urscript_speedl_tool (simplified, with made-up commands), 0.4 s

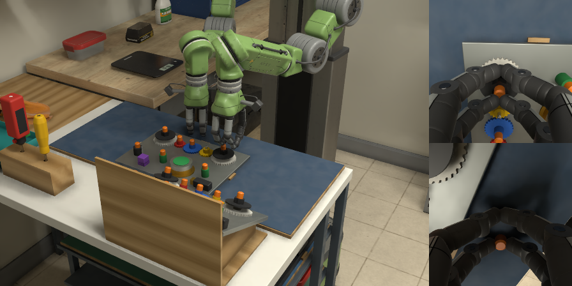R -55 766 1395, 0 100 0, 7 0 100, 0, tips 18 -5 145, 18 6 145, -18 12 147, -18 -12 147. L 32 710 1231, 0 100 0, -53 0 -85, 0, tips 19 7 147, 18 -7 148, -18 -8 147, -18 6 147. Base. Camera 793, 0 50 86, 100 1 0

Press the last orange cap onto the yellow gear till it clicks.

right: speedl(in_tool([0.000, 0.000, 0.000, 0.00, 0.00, 0.00]), a=5)
right: rq_move(255)
right: set_thumb([0.000, 0.000, 0.000])
right: set_index([0.000, 0.000, 0.000])
right: set_middle([0.000, 0.000, 0.000])
right: set_ring([0.000, 0.000, 0.000])
left: speedl(in_tool([0.000, -0.001, 0.006, 0.00, 0.00, 0.00]), a=5)
left: rq_move(255)
left: set_thumb([0.000, -0.029, -0.014])
left: set_index([0.000, 0.042, -0.024])
left: set_middle([0.000, 0.034, -0.020])
left: set_ring([0.000, -0.040, -0.023])
set_base([0.000, 0.000, 0.000])
